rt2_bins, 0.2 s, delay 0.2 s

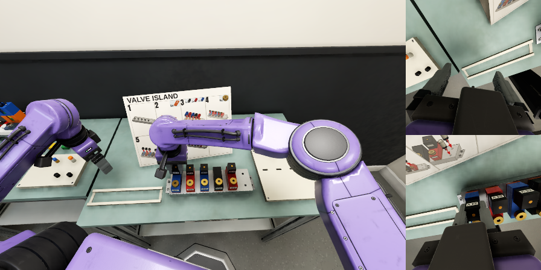R 378 185 92, 0 0 -100, 26 -97 0, 27. L 311 437 148, 0 0 -100, -32 -95 0, 92. Base. Head 14 49. Camera 125 20 608, 64 16 -75, 25 -97 0

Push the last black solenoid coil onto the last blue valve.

0 128 128 124 128 128 128 255 128 128 128 128 128 128 6 128 128 128 128 128
